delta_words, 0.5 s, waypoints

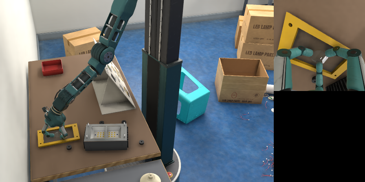R -391 1113 1161, 1 100 0, 96 -1 28, 38, tips 0 -28 136, 23 13 136, -24 14 136. Base. Camera 1117, 0 58 81, 100 0 0

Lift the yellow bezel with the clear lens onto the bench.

R right 1 tipaway 0 open 2t500499500i501501500m499501500 B500500501
